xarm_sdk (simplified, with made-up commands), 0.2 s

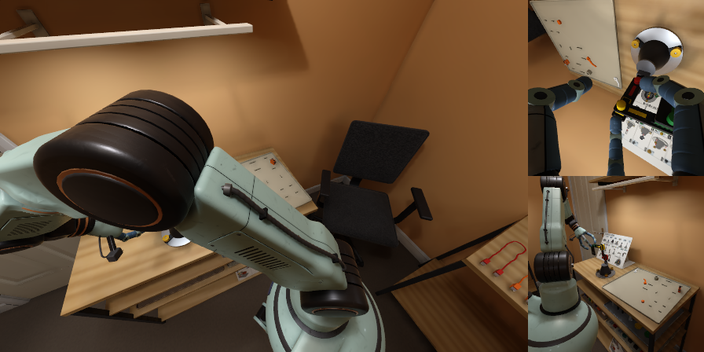R 453 185 1082, 13 -59 -80, 80 53 -27, 68, tips 0 -42 147, 36 21 146, -36 21 146. Base. Head -48 48. Camera 23 151 1553, 45 -50 -74, -74 -67 0
arm.set_servo_cartesian([453.3, 185.4, 1082.2, -161.3, 32.9, 134.2])
arm.set_gripper_position(406)
arm.move_thumb(0.0, -41.9, 146.5)
arm.move_index(36.4, 20.8, 146.5)
arm.move_middle(-36.4, 20.7, 146.3)
base.move(0.0, 0.0, 0.0)
head.move(-48.1, 48.1)

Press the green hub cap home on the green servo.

arm.set_servo_cartesian([455.3, 190.9, 1081.7, -167.1, 31.2, 124.1])
arm.set_gripper_position(405)
arm.move_thumb(0.0, -42.0, 146.5)
arm.move_index(36.3, 20.6, 146.3)
arm.move_middle(-36.5, 20.7, 146.2)
